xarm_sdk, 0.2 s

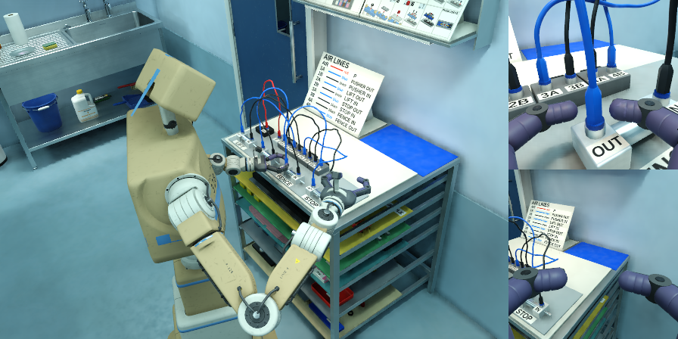R 476 -203 374, 64 76 -8, 76 -65 0, 40, tips 0 -29 130, 0 28 131. L 444 354 65, 98 -19 -5, -19 -98 0, 25, tips 0 21 130, 0 -20 131. Base. Camera 52 -1157 1157, 13 80 -58, 97 -23 -10
right.set_servo_cartesian([476.0, -203.3, 373.5, -177.4, -85.3, 47.2])
right.set_gripper_position(273)
right.move_thumb(0.0, -29.0, 130.5)
right.move_index(0.0, 28.1, 130.7)
left.set_servo_cartesian([444.0, 354.4, 65.4, -178.4, -86.9, -12.7])
left.set_gripper_position(167)
left.move_thumb(0.0, 21.1, 130.4)
left.move_index(0.0, -20.3, 130.9)
base.move(0.0, 0.0, 0.0)

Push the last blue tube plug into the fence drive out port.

right.set_servo_cartesian([476.1, -203.3, 373.5, -177.7, -85.3, 47.4])
right.set_gripper_position(272)
right.move_index(0.0, 28.1, 130.6)
left.set_servo_cartesian([442.8, 354.1, 67.1, -178.5, -86.9, -12.6])
left.set_gripper_position(162)
left.move_thumb(0.0, 20.2, 130.4)
left.move_index(0.0, -20.1, 131.0)
base.move(0.1, -0.2, 0.0)
